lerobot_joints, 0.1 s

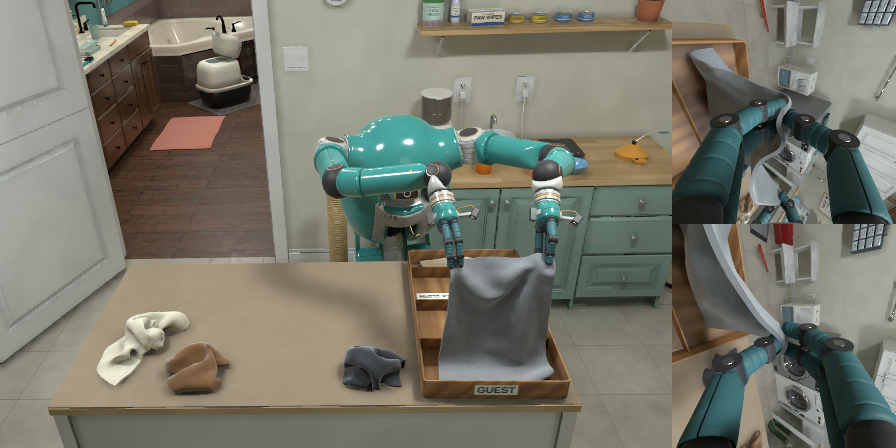R joints 120 33 -63 65 46 -76 64, 764 -11 1094, 81 0 -59, 58 -9 81, 0, tips 0 -7 146, 12 6 147, -12 3 146. L joints 113 61 -64 70 -105 53 28, 792 204 1093, 78 -23 -58, 59 -7 81, 0, tips 0 6 143, 12 -6 145, -12 -6 145. Torso joints 395. Base. Camera 1946 -389 1878, -87 8 -48, 10 99 -3
{"right_j1.pos": 120.4, "right_j2.pos": 33.2, "right_j3.pos": -63.4, "right_j4.pos": 65.1, "right_j5.pos": 46.3, "right_j6.pos": -75.5, "right_j7.pos": 64.1, "right_grip.pos": 0, "right_thumb_x.pos": 0.0, "right_thumb_y.pos": -6.7, "right_thumb_z.pos": 146.1, "right_index_x.pos": 11.5, "right_index_y.pos": 5.7, "right_index_z.pos": 147.2, "right_middle_x.pos": -11.5, "right_middle_y.pos": 2.9, "right_middle_z.pos": 146.5, "left_j1.pos": 113.1, "left_j2.pos": 61.3, "left_j3.pos": -64.1, "left_j4.pos": 69.6, "left_j5.pos": -104.7, "left_j6.pos": 53.4, "left_j7.pos": 27.9, "left_grip.pos": 0, "left_thumb_x.pos": 0.0, "left_thumb_y.pos": 6.1, "left_thumb_z.pos": 143.0, "left_index_x.pos": 11.5, "left_index_y.pos": -5.8, "left_index_z.pos": 145.1, "left_middle_x.pos": -11.5, "left_middle_y.pos": -6.4, "left_middle_z.pos": 144.7, "t1.pos": 394.7, "forward.pos": 0.0, "left.pos": 0.0, "turn_left.pos": 0.0}

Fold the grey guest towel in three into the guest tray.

{"right_j1.pos": 120.0, "right_j2.pos": 33.3, "right_j3.pos": -62.8, "right_j4.pos": 65.5, "right_j5.pos": 47.7, "right_j6.pos": -76.4, "right_j7.pos": 63.9, "right_grip.pos": 0, "right_thumb_x.pos": 0.0, "right_thumb_y.pos": 19.3, "right_thumb_z.pos": 129.9, "right_index_x.pos": 11.5, "right_index_y.pos": -14.7, "right_index_z.pos": 136.1, "right_middle_x.pos": -11.5, "right_middle_y.pos": -14.8, "right_middle_z.pos": 136.9, "left_j1.pos": 113.0, "left_j2.pos": 61.3, "left_j3.pos": -64.2, "left_j4.pos": 69.5, "left_j5.pos": -103.6, "left_j6.pos": 54.8, "left_j7.pos": 27.4, "left_grip.pos": 0, "left_thumb_x.pos": 0.0, "left_thumb_y.pos": -11.8, "left_thumb_z.pos": 132.8, "left_index_x.pos": 11.5, "left_index_y.pos": 9.0, "left_index_z.pos": 138.1, "left_middle_x.pos": -11.5, "left_middle_y.pos": 7.4, "left_middle_z.pos": 138.0, "t1.pos": 394.8, "forward.pos": 0.0, "left.pos": -0.1, "turn_left.pos": 0.0}
